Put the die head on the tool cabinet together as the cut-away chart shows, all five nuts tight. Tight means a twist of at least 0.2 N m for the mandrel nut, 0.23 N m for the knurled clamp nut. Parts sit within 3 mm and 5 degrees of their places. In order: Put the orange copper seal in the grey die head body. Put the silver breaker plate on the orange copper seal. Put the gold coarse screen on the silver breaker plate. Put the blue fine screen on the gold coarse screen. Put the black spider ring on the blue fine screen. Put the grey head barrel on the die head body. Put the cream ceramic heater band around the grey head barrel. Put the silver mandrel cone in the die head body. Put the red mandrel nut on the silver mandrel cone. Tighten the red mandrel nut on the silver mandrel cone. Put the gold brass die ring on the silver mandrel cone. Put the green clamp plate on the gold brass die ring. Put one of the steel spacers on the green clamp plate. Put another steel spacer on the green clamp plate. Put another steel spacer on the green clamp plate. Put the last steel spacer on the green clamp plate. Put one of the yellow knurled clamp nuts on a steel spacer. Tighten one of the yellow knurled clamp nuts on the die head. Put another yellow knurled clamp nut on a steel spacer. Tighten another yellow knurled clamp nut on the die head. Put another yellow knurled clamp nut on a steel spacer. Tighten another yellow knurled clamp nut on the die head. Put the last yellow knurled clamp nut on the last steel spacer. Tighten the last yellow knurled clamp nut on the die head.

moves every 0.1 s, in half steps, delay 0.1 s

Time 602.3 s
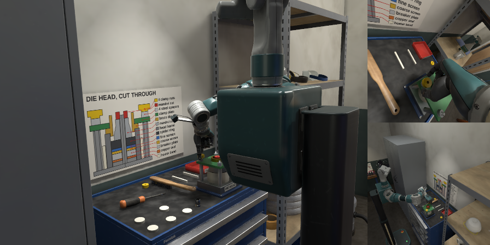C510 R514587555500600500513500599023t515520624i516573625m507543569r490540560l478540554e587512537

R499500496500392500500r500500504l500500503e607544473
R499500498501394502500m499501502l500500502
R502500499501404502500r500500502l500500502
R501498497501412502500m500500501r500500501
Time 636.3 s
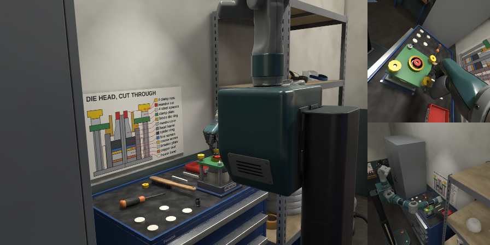C510 R532586572501600500417501444011t514529624i515566625m507545562r490542556l478542551e607524533

R501498496501596502500
R501500496503590501500
R501500496503584501500
R501498496502578499500
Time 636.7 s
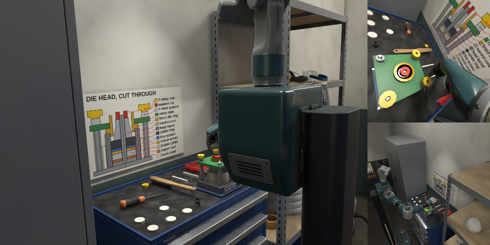C510 R532586572501600499401501512011t515529624i515566625m507545562r490542556l478542551e622526525

R499500496500576500500
R499500496500578500500
R501500496500578500500
R499500496500582500500e481490511
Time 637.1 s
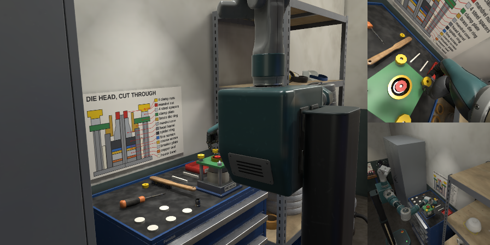C510 R532586572500600499422500563011t515529624i515566625m507545562r490542556l478542551e626527522

R499500496502590499500
R499500496502598499500
R499500498500606500500
R499500498500612500500e408480544
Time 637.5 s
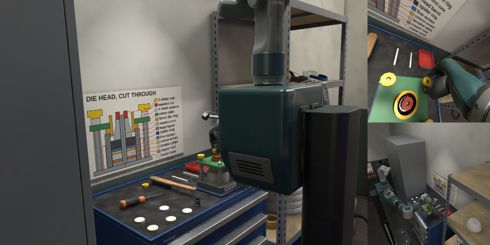C510 R532586572500600500475500597011t515529624i515566625m507545562r490542556l478542551e619525527

R499500498499616498500
R499498498499616498500e394480537
R499500498499616498500
R499500498499616498500e408496521
